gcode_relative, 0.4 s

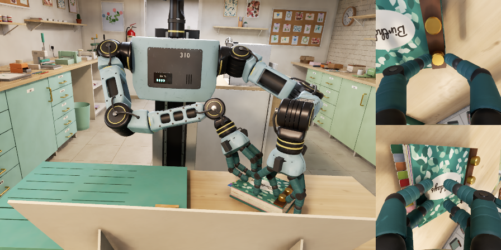R 390 248 59, 39 51 -76, 47 61 64, 14, tips 19 -15 131, 19 15 131, -19 15 131, -19 -15 131. L 509 291 60, 1 0 -100, 75 67 0, 15, tips 20 15 132, 19 -16 132, -19 -56 131, -19 56 131. Base. Camera 1062 40 441, -94 2 -33, 0 100 4

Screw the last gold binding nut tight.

T1 G91 G1 X0.0 Y0.0 Z0.0 A0.0 B0.0 C0.0 S28.3
T2 G91 G1 X-10.4 Y-3.8 Z-0.6 A0.0 B-0.1 C-34.6 S0.4
